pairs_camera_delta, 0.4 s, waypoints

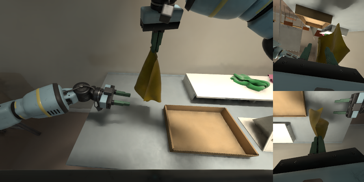R 70 -161 366, 0 56 83, -99 14 -10, 2. L -44 41 479, 97 17 16, 1 -72 70, 46. Base. Head 0 46. Camera 573, 0 -70 -72

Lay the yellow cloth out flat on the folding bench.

R: position x=+0 y=+0 z=+0 rotation rx=+0.0 ry=-0.1 rz=+0.0 grip=-2 | L: position x=+78 y=-5 z=-3 rotation rx=-0.1 ry=+2.0 rz=-2.5 grip=-2 | base forward=+0 left=+0 turn_left=+0.0
